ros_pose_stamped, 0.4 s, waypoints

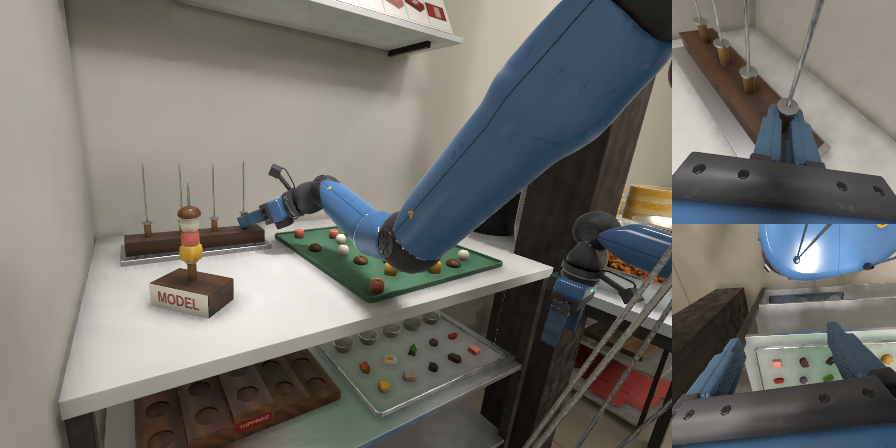R 192 -224 756, 7 0 -100, 0 100 0, 94. L 775 218 904, 72 56 -42, 62 -79 0, 13. Camera -2 560 1129, 75 -61 -26, -62 -78 6
right_pose: {position: {x: 0.1919, y: -0.2242, z: 0.7564}, orientation: {x: -0.001, y: 0.999, z: 0.000, w: 0.036}}
right_gripper: {position: 0.0940}
left_pose: {position: {x: 0.7750, y: 0.2176, z: 0.9038}, orientation: {x: -0.796, y: -0.276, z: -0.510, w: 0.175}}
left_gripper: {position: 0.0127}

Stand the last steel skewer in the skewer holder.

right_pose: {position: {x: 0.1916, y: -0.2245, z: 0.7570}, orientation: {x: -0.001, y: 0.999, z: 0.000, w: 0.039}}
left_pose: {position: {x: 0.7751, y: 0.2178, z: 0.9023}, orientation: {x: -0.795, y: -0.276, z: -0.511, w: 0.175}}
left_gripper: {position: 0.0277}
